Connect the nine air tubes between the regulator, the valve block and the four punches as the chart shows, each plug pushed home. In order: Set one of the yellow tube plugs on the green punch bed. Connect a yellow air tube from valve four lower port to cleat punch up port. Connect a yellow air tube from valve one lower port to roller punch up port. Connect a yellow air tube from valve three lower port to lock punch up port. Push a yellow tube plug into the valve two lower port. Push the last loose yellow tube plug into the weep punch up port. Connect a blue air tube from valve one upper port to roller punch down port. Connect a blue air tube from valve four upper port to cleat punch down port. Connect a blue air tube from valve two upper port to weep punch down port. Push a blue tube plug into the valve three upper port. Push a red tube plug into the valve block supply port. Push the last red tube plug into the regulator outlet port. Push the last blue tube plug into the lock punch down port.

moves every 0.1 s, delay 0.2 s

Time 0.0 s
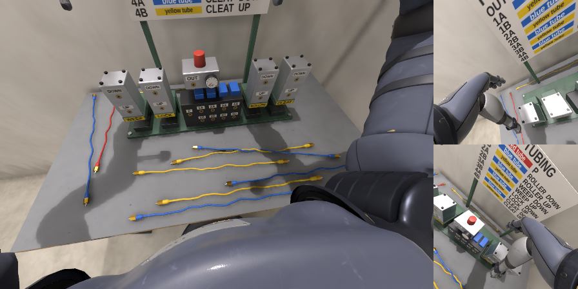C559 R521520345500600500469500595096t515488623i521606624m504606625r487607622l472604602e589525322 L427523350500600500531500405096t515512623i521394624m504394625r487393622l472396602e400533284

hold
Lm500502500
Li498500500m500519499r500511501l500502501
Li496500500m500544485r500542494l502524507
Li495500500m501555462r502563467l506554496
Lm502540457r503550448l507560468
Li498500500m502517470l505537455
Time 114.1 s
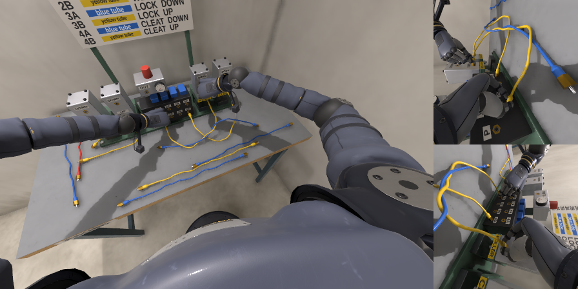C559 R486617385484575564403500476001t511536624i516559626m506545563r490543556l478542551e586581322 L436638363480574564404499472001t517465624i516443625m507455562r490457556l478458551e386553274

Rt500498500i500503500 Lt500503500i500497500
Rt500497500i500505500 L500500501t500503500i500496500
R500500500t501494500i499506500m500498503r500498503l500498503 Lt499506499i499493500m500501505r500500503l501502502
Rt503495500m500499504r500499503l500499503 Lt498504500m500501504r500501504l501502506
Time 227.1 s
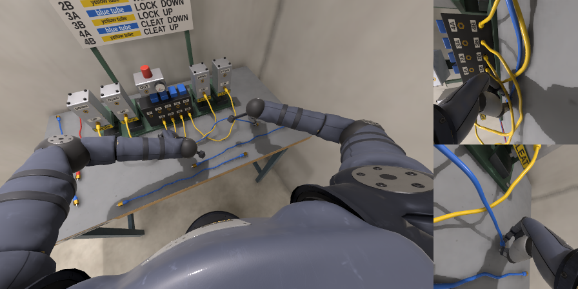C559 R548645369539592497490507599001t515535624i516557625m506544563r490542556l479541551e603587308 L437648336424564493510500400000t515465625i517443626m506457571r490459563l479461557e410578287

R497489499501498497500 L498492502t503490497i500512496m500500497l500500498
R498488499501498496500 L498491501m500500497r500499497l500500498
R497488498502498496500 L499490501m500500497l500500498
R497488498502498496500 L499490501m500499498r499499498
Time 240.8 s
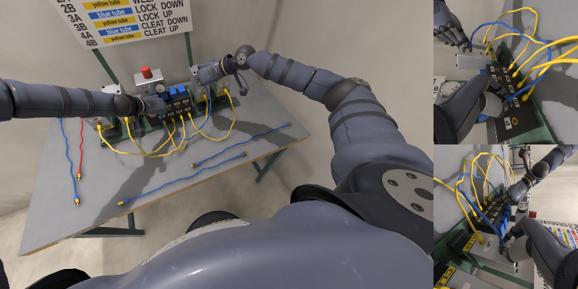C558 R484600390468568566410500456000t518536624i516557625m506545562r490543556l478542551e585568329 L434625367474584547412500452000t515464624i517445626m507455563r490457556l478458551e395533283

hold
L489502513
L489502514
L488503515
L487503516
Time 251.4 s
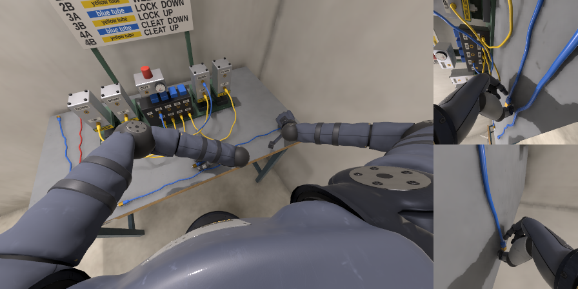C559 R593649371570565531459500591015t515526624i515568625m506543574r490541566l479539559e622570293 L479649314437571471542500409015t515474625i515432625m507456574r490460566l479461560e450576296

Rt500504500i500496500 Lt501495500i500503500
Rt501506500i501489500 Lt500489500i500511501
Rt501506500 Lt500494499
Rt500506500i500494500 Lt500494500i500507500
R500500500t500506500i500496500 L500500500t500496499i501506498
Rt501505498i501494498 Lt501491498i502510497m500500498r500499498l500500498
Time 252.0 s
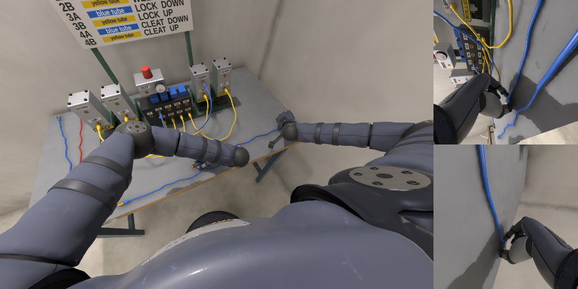C559 R593649371570565532459500591006t515531625i516561626m506543574r490541566l479539559e622570293 L479649314436571471542500409004t515467625i515439627m507456574r490460566l479461560e450576296

Rt501510496i502488495m500500497r500500498l500501498 Lt501492498i502508497m500500497r500500497l500500497
Rt501506497i502492497r500500497l500500497 Lt501493498i501507498m500500497r500500497
Rt500507498m500500497 Lt501494498m500500497r500500497l501500497
Rt501508498i501494498m500500497r500500497l501500497 Li500506498m500500497r500500497
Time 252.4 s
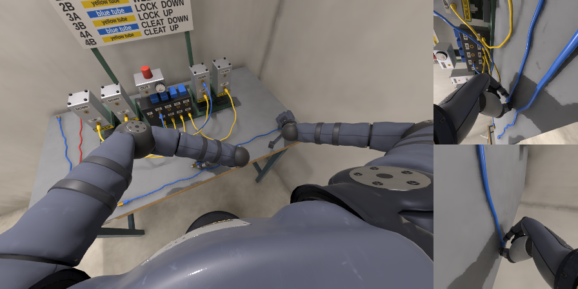C559 R593649371570565531459500591002t515533624i516557625m506543573r490541565l479539559e622570293 L479649314436571471542500409002t515466625i516442626m507456573r490460564l479461558e450576296

Rm500500497r500500497 Lt500495498i501506498m500500497r500499498l500499498
Rt501508498i501493498m500500497l501501498 Lm500500497r500499498
Rm500500497r500500497l500500498 Lt500494498l500499499
Lt501492498i501508498m500500498r500499498l500499499
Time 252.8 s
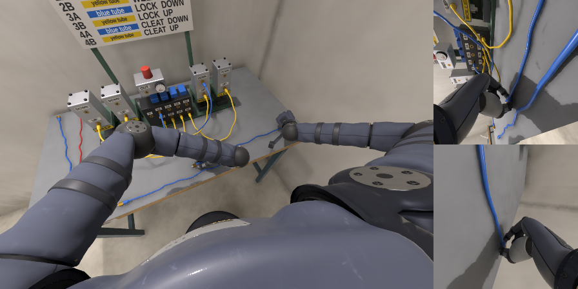C559 R593649371570565531459500591001t515534624i516556625m507544569r490541561l479539555e622570293 L479649314436571471542500409002t515466624i516442626m507456569r490460561l479461555e450576296

Rm500500497r500501497l500500498 Lt501491497i501509497m500500497r500499498l500499498
Lr500499498
Lt501491498m500499497r500499498l500499498
R499500500m500501498r499501499l500501499 L500499500
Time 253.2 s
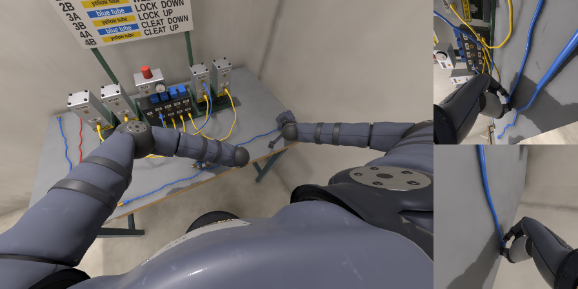C559 R593649371570565532459500591000t515534624i517556625m507544566r490541558l479539553e622570293 L479649314436571471542500409002t515466624i516442626m507456566r490458559l479459553e450576296

R498495499500499500500 L500495500500501500500
R496490498500498501500 L501489501500502500500
R496483497499497502500 L500482500500504500500e497483505
R495478497499496502500t501509497i501492497r500501499l500501500 L500477499500505499500t501492498i501507498e496476507
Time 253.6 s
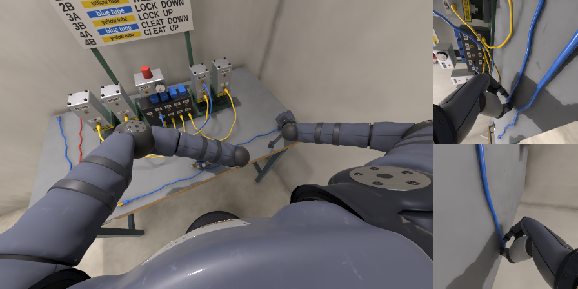C559 R593648370569565532458500591001t515534624i517556625m507545563r490542557l479540551e623569293 L479648314436571471542500409002t515466624i516442626m507455563r490458557l478458552e450575296

R493474496499496502500 L501473500500506499500i501506498m500501501e496475506
R491472496499495502500 L502472502500507500500t501493498l500501501e496476504
R490473496499494502500 L501475504500508500500i501506498m500501502r500500501e495480503
R488475497499493502500 L500479506500509500500e492486502
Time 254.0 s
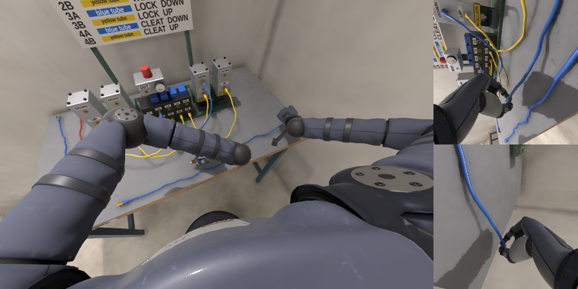C559 R590639369566567535453500588001t515535624i517556625m507545563r490543556l478541551e626563290 L480638314435572476535500406002t515466624i516442626m507455563r490458557l478458552e448566299

R485476498499491502500 L500482509500510500500t501494498l501500501e490492501
R484476500499491501500 L499483511500511500500r500500501e488494501
R482478502500490500500 L499484511500511500500e487496500
R481479504500489500500 L499485511500511500500t501492498i501507498e486496500
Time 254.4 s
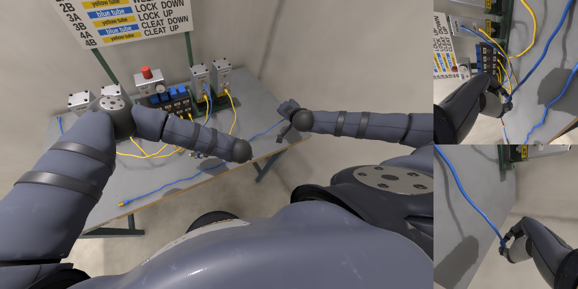C559 R585629368559569541443500582001t515535624i517556625m507545563r490543556l478541551e628557286 L480629317432572485522500402002t515465624i516442626m507456565r490458558l478459553e445560300

R482479504500489500500 L499486511500511500500r500500499e485498499
R482481504500489500500 L498485511500511500500i501508498m500499499l500500499e483499499
R482479505500489500500 L498485511501512500500e483499498
R482480504500489501500t502510497i501491497 L497487510501512500500i501508498e482500498
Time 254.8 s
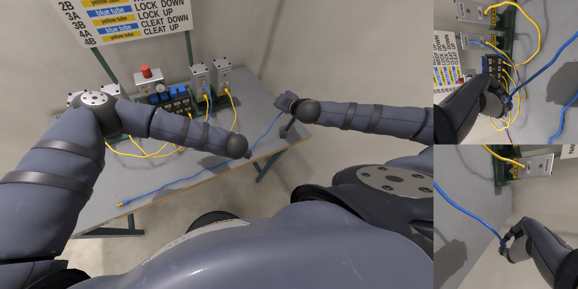C559 R577619370552570549431500572001t515535624i517556625m507545563r490543556l478541551e629554284 L480622323431572497505500400002t515465624i516441626m507456565r490458558l479459553e439558300

R482479505500489501500 L497486511500511500500t501493498i501507498e481500497
R482481504500489500500 L498486512500511500500t501494498i501506498m499500501e482501497
R482480505500489500500 L498485512500511500500i501505498r500500501l500500501
R482483505500489500500 L498485512500511500500m500501502
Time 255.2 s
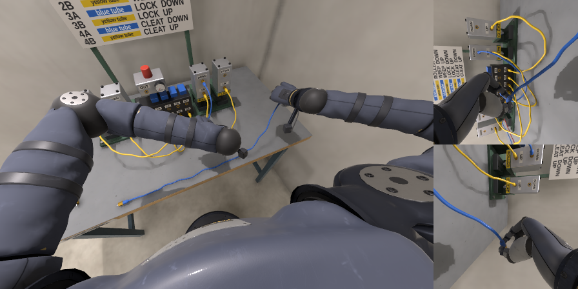C559 R568610372543570557420500560001t515535624i516556625m507545563r490543556l478541551e629553284 L479616328431572509487500401002t515465624i516442626m507455564r490458558l478459552e431558299

R482484505500489500500t502509498i501492498 L498486512500511500500r500501502
R482487504500489500500 L497490511500511499500t501493498i501507498r500500501
R482490504500489501500 L497494511500512499500t501491498i501509498m500500499r499500499
R482493505499489501500t501507498i501493498 L496497512500512499500m500499498l500500499
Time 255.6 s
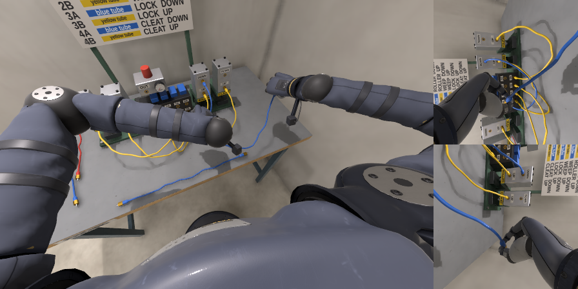C559 R560602374533570564411500546001t516535624i516556625m507545563r490543556l478541551e629553285 L478609334434572521470500404002t515465624i516441626m507456566r490458559l478459553e424553297

R482495505499489500500t501506498i501494498 L496500513500511499500t501490497i501510497m500499498r500499498l500499498
R482498505499489500500t501504498i501496498m500500501r500500501l500500501 L495502513500511499500t501492498i501507498
R483499505500489500500t501504499m500500502r500499502 L496503513499511500500t501494498i501505498l501500500
R482500504500489500500i500497499m500500503r500499502l501499502 L497503513499511500500t501495498m500501501r500501501l501501501
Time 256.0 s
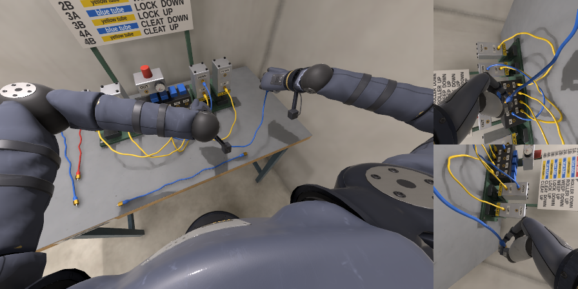C559 R552598376521570568405500530001t516535624i516556626m507545563r490543556l478541551e627555289 L477607340439573532454500411002t515465624i516442626m507455565r490458558l478459552e417550295

R482500503499489500500t501507498i501494498 L497504513500511499500m500501502r500501502l501501502
R481500503499489500500t501509498i501492498m499500500l501500500 L495505513500511499500m500501503l500501502
R481500504499489500500m500500498r500501498l500501499 L494506512499511499500t501493498i501507498
R482501504499489500500t499504499i500496499e492502512 L495505512499512499500t500491498i501508498m500500499r500500499l500500499e486496492
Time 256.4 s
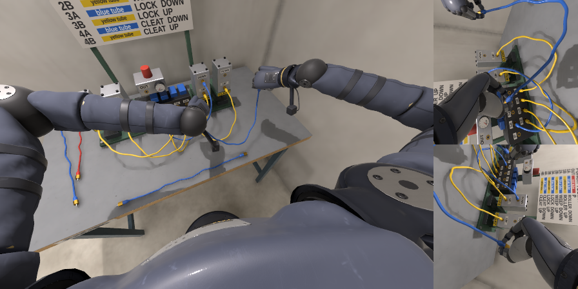C559 R543598378510571570401501513000t516535624i516556625m507545566r490542558l479541553e624558293 L476609346445573541440500420002t515466624i516441626m507456565r490458558l479459553e411550292

R482500504499489500500t498497501i499505501m500499509r500498508l501498507 L495505513500512499500i501507497r500499498l500499498e486496492
R482499504500489500500 L495504513500511499500t500495499i501506498m500500497e488498493
R483500504499489500500 L496504513499511499500t499504502i499496502m500502505r500503505l501503505
R483499505499489500500l500500502 L496503514499511499500i499495502r500502508l501502507
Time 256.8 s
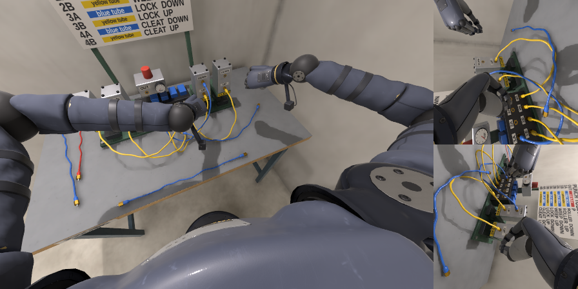C559 R535599380498572570400501497000t516539623i517552624m507544566r490542559l479541554e621560299 L474612352454574549427499432000t516459623i517448624m507456566r490458558l478459553e405549289

R482499505500489500500m500500501 L496505514500511499500m499500504
R482499505500489500500 L495506514500511499500t500501500m499500502
R482499505499489500500e486503515 L495507514499511499500m500500502l500500501
R482500505499489500500 L495508515499510499500m500500502r500500501
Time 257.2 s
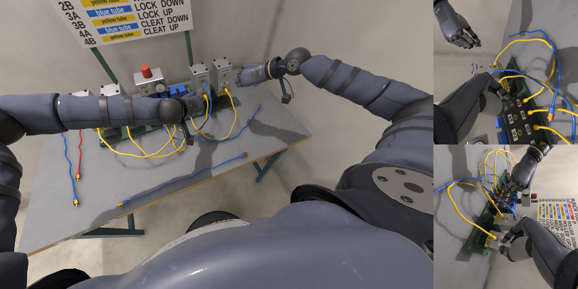C559 R526598382487572568402501480000t515537624i516556625m506544574r490540566l479539560e616563305 L472613358463575555416500445000t515463625i516444626m507458570r490460565l479461558e401549287

R483501507499490500500 L495512516500507499500m500499502
R484502510499492500500 L495516516500505499500
R486504515500495500500 L495517515m500499502
R489506517 L494517513
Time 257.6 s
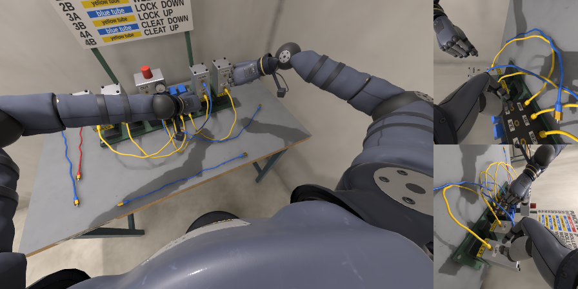C559 R518599384476573564407501464000t515537624i516557625m506543574r490540566l479539560e609565311 L470618365472576559410500457000t515463624i516443626m506457573r490460566l479461559e400549286

R492505515500499500500 L495514511
R495503512 L496509508
R498501506 L498504504
hold
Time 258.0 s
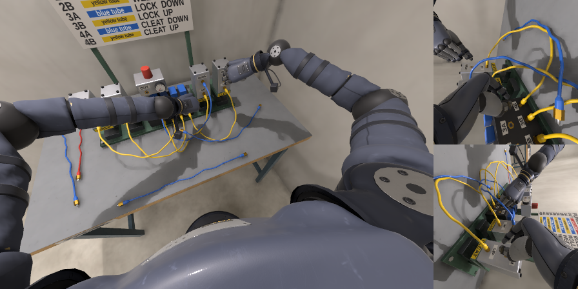C559 R513601391473574562409500459000t515537624i516557625m506543574r490540566l479539560e602568317 L468625371474576560409500459000t515463624i516443626m506456574r490460566l479461559e402553288

hold
hold
R505500496t500495500i499505500 L502497496t500504500i499496500
R511499492t500489500i499511500 L504494493t500511500i499489500
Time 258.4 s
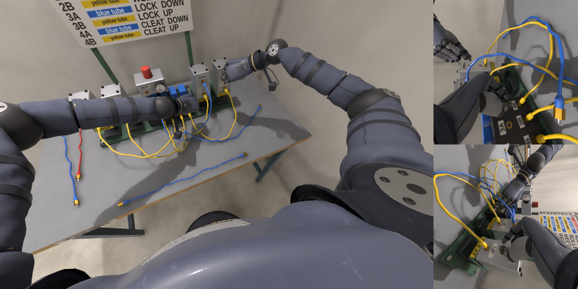C559 R512601392472573562409500459000t515537624i516557625m506543574r490540566l479539560e600569318 L467626372474576560409500459000t515463624i516443626m506456574r490460566l479461559e403554288

R517498489 L505492490500499501500
R521497487500501500500 L504492488501497501500
R523500490500504500500 L502495489502494502500e497502498
R523502495501507500500 L499500490502492502500
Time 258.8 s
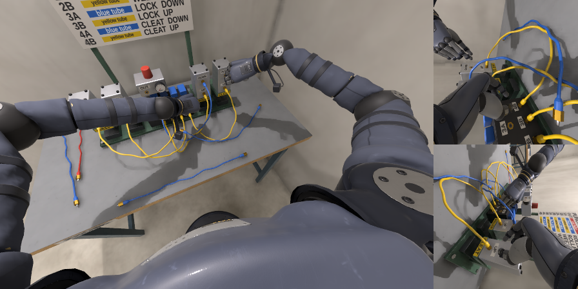C559 R516601390473573562409501459009t515530624i515563625m506544574r490540566l479539560e605568314 L469625370474576560409500459008t515470624i515436626m506456575r490460566l479461559e402553287

R522503502501509500500e515492486 L499503492502491503500
R520505506501511500500 L498504493503490503500
R519507507502512500500 L498503494503490503500
R520508507502512500500 L497503493503489503500
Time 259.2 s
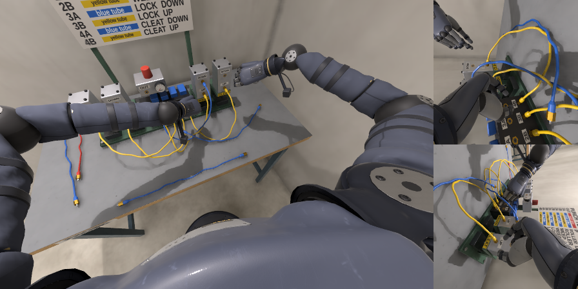C559 R527602388479573565405501468015t515526624i515567625m506544574r490540566l479539560e612566308 L469623365464573558414499449015t515474624i515432626m506456575r490460566l479461559e401556287

R521506507502512500500 L497502493503489503500
R521506506502512500500 L498503493503490503500
R520507506502512500500 L498503494503490504500
R520508507502513500500 L497504493502490504500
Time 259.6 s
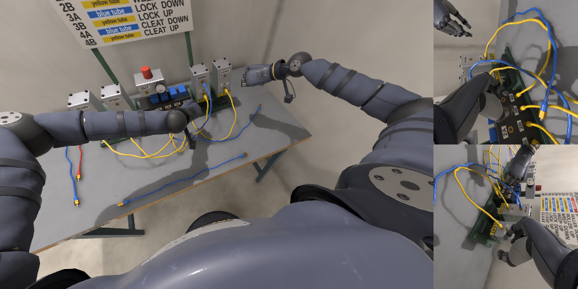C559 R536605391491571570401501486015t515526624i515567625m506544574r490540566l479539560e616564304 L467625362452569555423498436015t515474624i515432626m506456575r490460566l479461559e403561288

R520510507501513500500 L498503493502490503500
R519512507501512499500 L498503493503489503500
R516515508502512499500 L497503493503489503500e513505506
R514518508502512500500 L497504493503490503500
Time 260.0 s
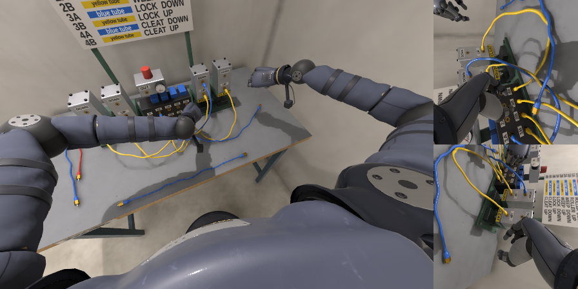C559 R546608394505569572400501505015t515526624i515567625m506544574r490540566l479539560e619563301 L466626359441564549434497425015t515474624i515432626m506456575r490460566l479461559e407564290

R513522507502512500500 L497503493503490504500
R512524507502513500500 L498504493503490504500
R510526507502513500500 L498503494503490503500
R509527506502512500500e493517502 L498504494502489503500
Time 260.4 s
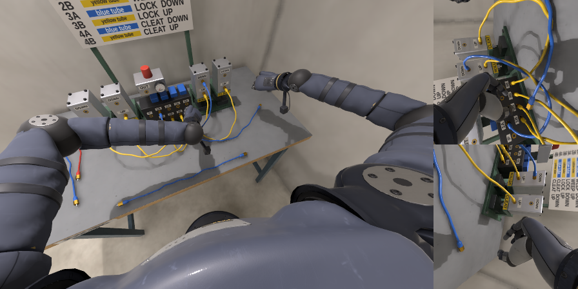C559 R553616398518567572403501523015t515526624i515567625m506544574r490540566l479539560e619566300 L464627356431559542447498415015t515474624i515432626m506456575r490460566l479461559e413567292

R508526506502511500500e492517502 L498504495502490503500
R508523507502510500500 L497503495502492503500
R506518506501508499500 L498502496502494502500
R504512504501506499500 L498501497502495501500
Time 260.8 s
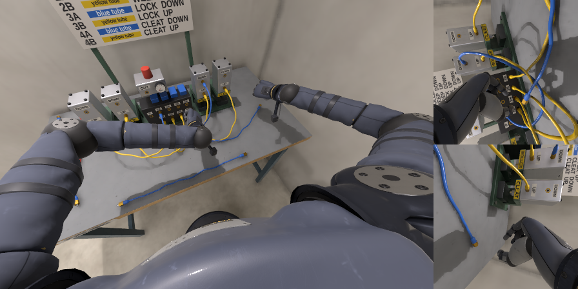C559 R558628401531566569409500540015t515526624i515567625m506544574r490540566l479539560e616574301 L463629353423554532461499408015t515474624i515432626m506456575r490460566l479461559e419571293

R502506502
L500500499
hold
hold
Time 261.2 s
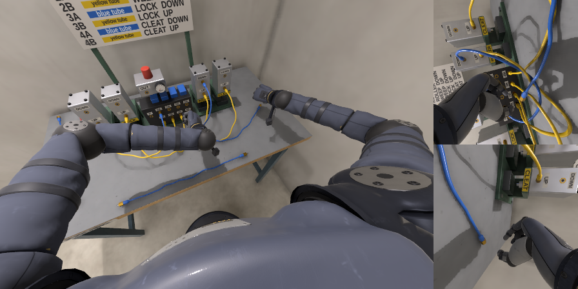C559 R560634403537565567413500549015t515526624i515567625m506544574r490540566l479539560e613579301 L462629351419552528467501405015t515474624i515432626m506456575r490460566l479461559e421573293

R500503499 L500502500
R500505499 L500504500
R499508499 L501507500
R499511499 L501509500
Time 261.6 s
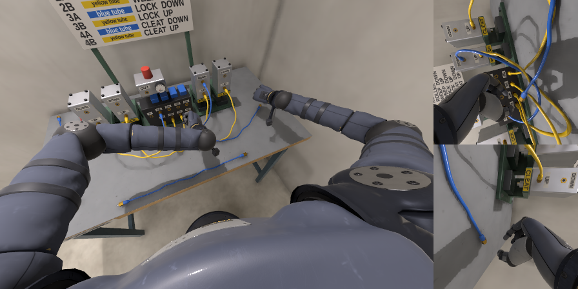C559 R560635402537564567412500548015t515526624i515567625m506544574r490540566l479539560e613579301 L462630351419552528467501405015t515474624i515432626m506456575r490460566l479461559e421573293

R499514499 L501510500
R500515500 L501510499
R499515500 L501511499
R500515499 L501511500
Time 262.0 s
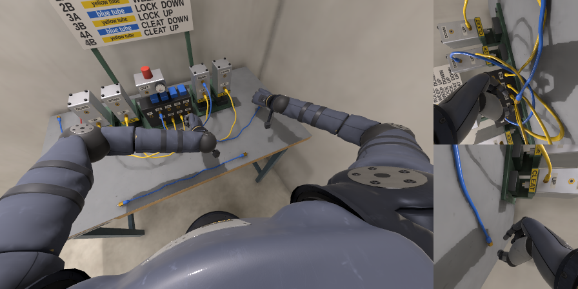C559 R560640402537565567412500548015t515526624i515567625m506544574r490540566l479539560e612582301 L462634351419552528468501405015t515474624i515432626m506456575r490460566l479461559e422575293

R500513499 L500510500
R500511500 L499509499
R500510500 L499507499
R500507500 L500504499
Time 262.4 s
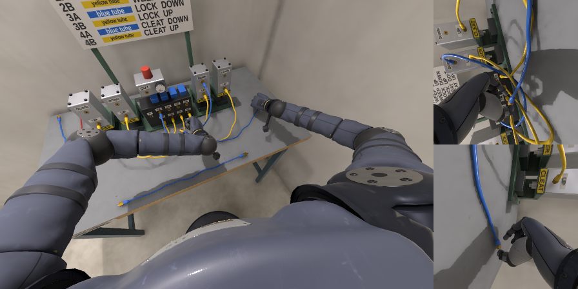C559 R560646402537565567412500548015t515526624i515567625m506544574r490540566l479539560e610586300 L462639351419552528468501405015t515474624i515432626m506456575r490460566l479461559e423578292

R500503500
L500501500
hold
R499500500 L500500500
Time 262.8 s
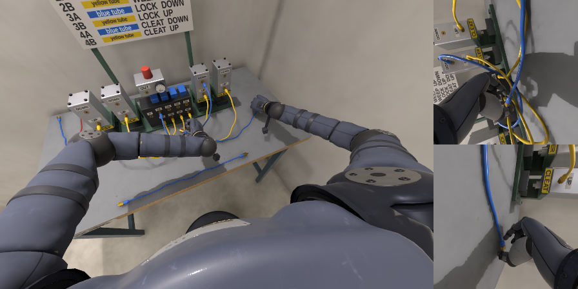C559 R560649402537564567412500548015t515526624i515567625m506544574r490540566l479539560e609588300 L463640351419552528467501405015t515474624i515432626m506456575r490460566l479461559e424580292

hold
R499501501 L500499500
hold
R500501501
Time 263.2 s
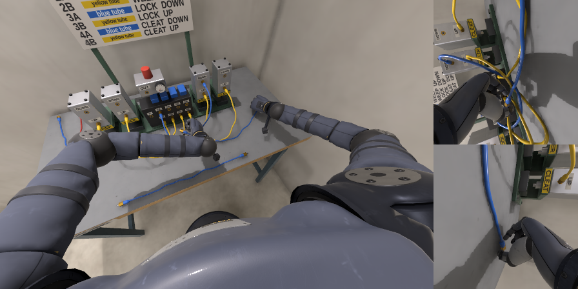C559 R560649402537564567412500548015t515526624i515567625m506544574r490540566l479539560e609588300 L463640351419552528467501405015t515474624i515432626m506456575r490460566l479461559e424580292

hold
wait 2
Rt500508500i500493500 Lt500491500i500507500
Rt500502500i500498500 Lt500489500
Rt501509498i501492498m500500498r500500499l500500499 Lt500495500i500507500
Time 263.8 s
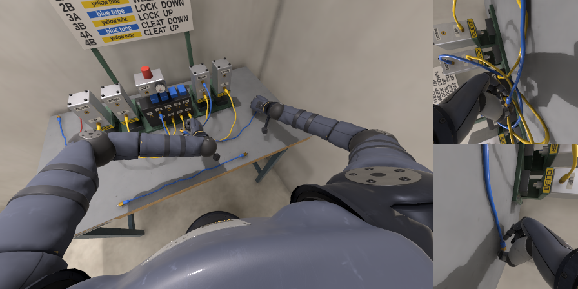C559 R560649403537564567412500548015t515526624i515567625m506544574r490540566l479539560e609588301 L463640351419552528467501405015t515474624i515432626m506456575r490460566l479461559e424580292

Rt500503500i500495500m499500500r500500501l499500500 Lt500496500i501506500
Ri500498501m500500501r500500501l499500500 Lt501496499i501507498m500500499
Rt500499500i500501500m500500501 Lt502487496i503514495m500500497r500500497l500499498
Rt501507498i501494497m500500497r500500497l501500498 Lt502484494i503515494l501500497
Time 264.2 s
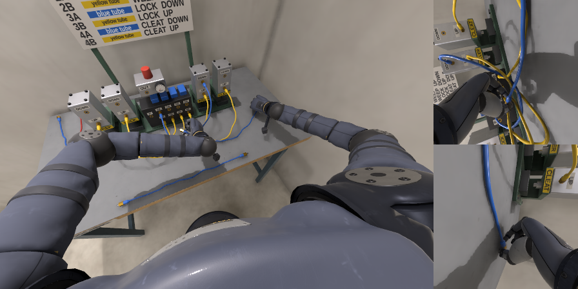C559 R560649403537564567412500548005t515532623i516561624m506544573r490540566l479539559e609588301 L463640351419552528467501405004t515466624i515439626m506456574r490460566l479461559e424580292

Rt501506498 Lt501486495i502513495m500500497r500500497l501500497
Rt501507498i501494498m500500497r500500497l501501497 Lt502484494i502515494m500500497r500500497l501500498
Rm500500497r500500497 Li502517494m500500497r500500497l500500498
Rm500500497r500500497l501500498 Lt502486495i502514495m500500497r500500497l500500498
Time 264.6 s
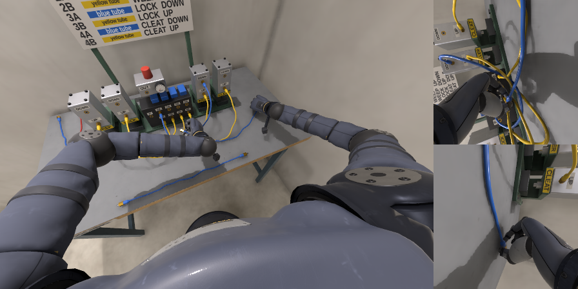C559 R560649403537564567412500548002t515534623i516559624m506544572r490540564l479539558e609588301 L463640351419552528467501405000t515464624i517442625m506456571r490460563l479461557e424580292

Rm500500497r500500497l500500498 Lt501492498i501509497m500500497r500500497l500500498
Rm500500497r500500497l500500498 Li501508497m500500497l500499498
Rm500500497l500500498 Lm500500497r500499497l500499498
Rm500500497r500501497l500501498 Li501507498m500500497
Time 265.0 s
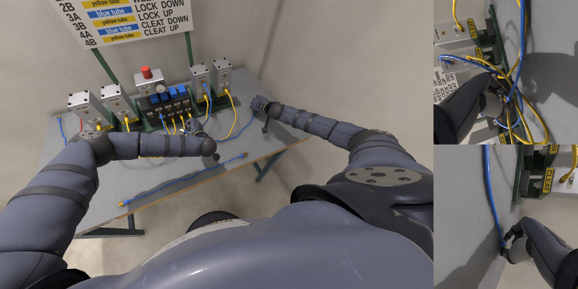C559 R560649403537564567412500548002t515535623i516559624m506544569r490540561l479540555e609588301 L463640351419552528467501405001t515465624i516442626m506456568r490460560l479461554e424580292

Lm500499498l500499499
Rm500500497l500501498 Lr499499499
R499498499 L500498500t501493498r499498500
R499494497m500501498r500501499l500501499 L500496500499501499500e497494502
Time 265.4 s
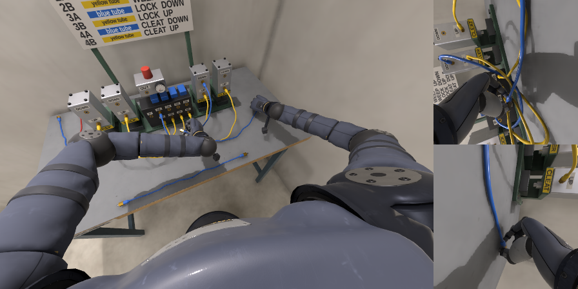C559 R560649403537564567412500548002t515535623i516559624m506544565r490541558l479541553e609588301 L463640351419552528467501405001t515465624i516441626m507456564r491459557l479460552e424580292

R498489495499499500500 L499494499498503498500i501507498e493491502
R496484494499498501500 L500491499498504497500t501494498m500500501
R495479493499498501500r499501499 L501489499499504496500r500500501l500500501
R494477492 L501487499498505495500m500501501
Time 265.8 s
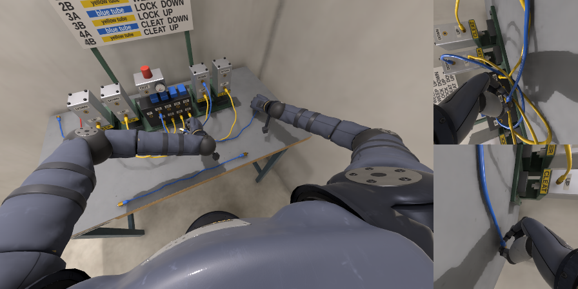C559 R559646401537565567412500548002t515535623i516559624m506545563r490542557l478542551e610586300 L463638351421554529465500406002t515465624i516441626m507455564r490457557l479459552e422577292

R493475491499498500500 L502487499498505495500r500501501
R492476491498496501500 L502488500498505495500t502493498
R491477492498495501500 L503489501498506496500r500500499
R490479492499494500500 L503491502498506497500
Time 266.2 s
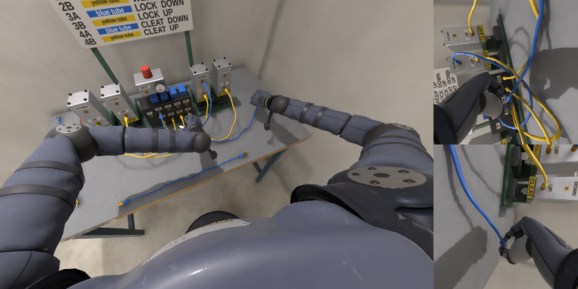C559 R556637398534566567411500545002t515535623i516559624m506545562r490542556l478542551e614580300 L464633351427560533459500409002t515465624i516441626m507456565r490458558l478459553e417573292

R488480492499493500500 L503493502498506497500t501492498i501508498
R487481492499492501500 L503493502498507497500
R487481492499491501500 L503493503499507498500
R487482492498491500500 L503494503499507498500
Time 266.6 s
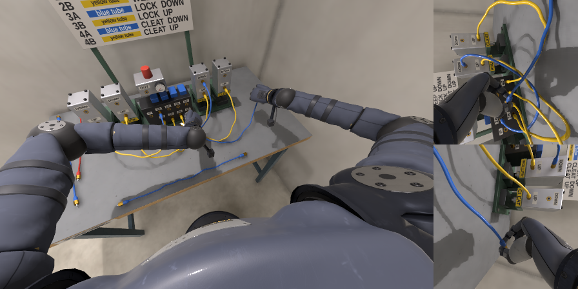C559 R552627395528568568407501537002t515535623i516559624m506545562r489542556l478542551e617574300 L465629352433564538451500413001t516465624i516441626m507456565r490458558l478459553e412570291

R486482493498491500500 L503495503499507498500t500494499i501506498e493491498
R488482493499491501500 L502496504499507498500r500500501e493490498
R488481492499491501500 L501496504499507498500t501495498i501505498m500500501l501500501
R488482492498491500500 L502496503499508498500t501495498m500500502r500501502
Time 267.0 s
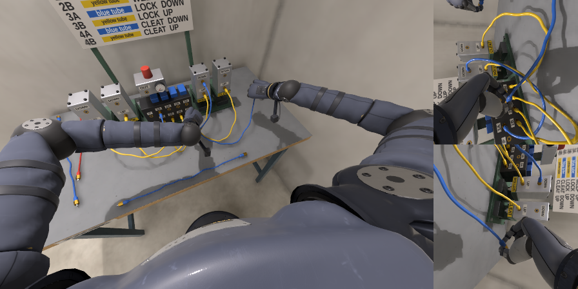C559 R546620391518569570403501524002t516535623i516559624m506545562r489542556l478542551e618569300 L467627353440567543441500419001t515465624i516441626m507456565r490458558l478459553e409567290

R488483493499491500500 L503495503499508498500l500501501
R487485494499491500500 L503496504498507498500t500494498
R487487496499491500500 L502497504498507499500t501491498i501508498r500500499
R487489497499491501500 L501497504499507499500t501491497i501509497m500500498r500499498l500499499
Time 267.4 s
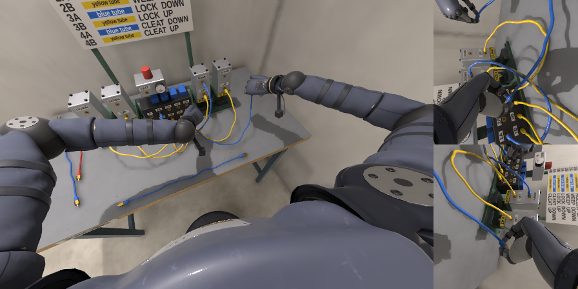C559 R540612388508570571401501511002t516535623i516559624m506545562r489542556l478542551e619565301 L468626355447569549433500426002t515465624i516441626m507456567r490458559l479459554e405564288

R487491497499491501500 L501498505499507498500m500500497l501499498
R487492498499491500500 L502498505499508498500r500499498
R487493499499491500500 L502499505499508499500i501508498m500499498
R486493498499491500500 L501500505499507499500
